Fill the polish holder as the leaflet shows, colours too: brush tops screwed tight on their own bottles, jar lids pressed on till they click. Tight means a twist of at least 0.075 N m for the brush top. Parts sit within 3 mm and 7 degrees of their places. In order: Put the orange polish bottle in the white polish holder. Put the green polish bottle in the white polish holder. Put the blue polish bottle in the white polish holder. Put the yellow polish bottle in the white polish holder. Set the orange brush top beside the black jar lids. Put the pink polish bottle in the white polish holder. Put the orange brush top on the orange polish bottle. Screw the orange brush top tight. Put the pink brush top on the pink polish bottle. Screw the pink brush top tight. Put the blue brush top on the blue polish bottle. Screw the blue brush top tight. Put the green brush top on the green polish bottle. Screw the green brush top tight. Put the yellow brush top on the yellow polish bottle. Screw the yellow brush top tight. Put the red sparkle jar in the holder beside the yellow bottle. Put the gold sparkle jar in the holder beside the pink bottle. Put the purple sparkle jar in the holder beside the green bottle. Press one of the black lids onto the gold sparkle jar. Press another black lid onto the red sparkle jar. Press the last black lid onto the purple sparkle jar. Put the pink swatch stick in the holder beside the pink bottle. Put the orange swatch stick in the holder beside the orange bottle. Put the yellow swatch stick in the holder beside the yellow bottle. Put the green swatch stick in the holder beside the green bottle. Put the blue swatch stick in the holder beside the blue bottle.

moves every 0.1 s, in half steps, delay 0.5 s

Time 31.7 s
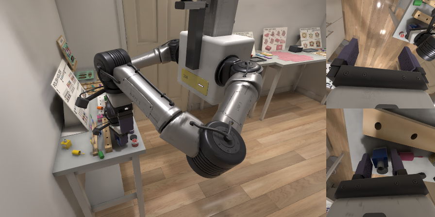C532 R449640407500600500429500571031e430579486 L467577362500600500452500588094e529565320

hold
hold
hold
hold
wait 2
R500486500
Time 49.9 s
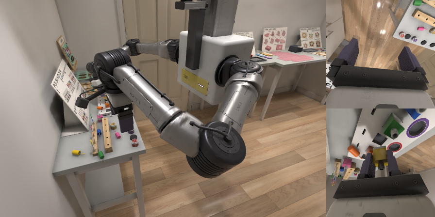C532 R406626500522597486555500584029e450565567 L467577362500600500452500588094e529565320

R499530502500516500500
R500518500500504500500
hold
R500500500
hold
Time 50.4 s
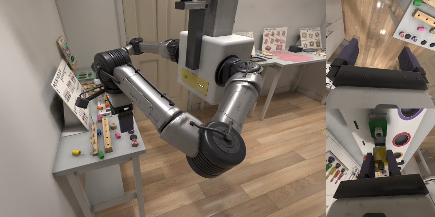C532 R406629501510597476593500538029e454565571 L467577362500600500452500588094e529565320

hold
R500504500
R500510500
R500512500
R500512500
R500512500
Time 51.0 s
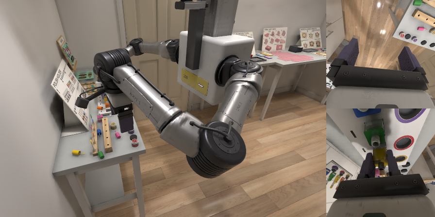C532 R406632501509597476594500534029e454566571 L467577362500600500452500588094e529565320

R502512501
R502512501
R500512500
R500510500
R500506500
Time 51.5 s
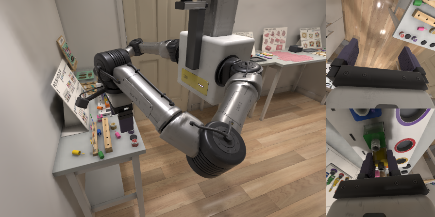C532 R406635501509597476594500535029e454566570 L467577362500600500452500588094e529565320

hold
hold
R500500500500500500515
R500500500500500500508
hold
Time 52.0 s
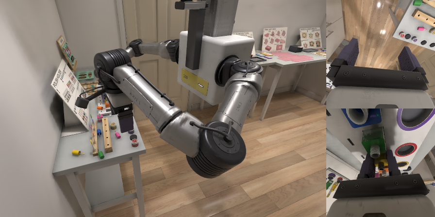C532 R406638501509597476594500535029e453567570 L467577362500600500452500588094e529565320

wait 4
R500490500
R500476500
R498460499500504500500
R497452497500510500497
R495458491502530501507
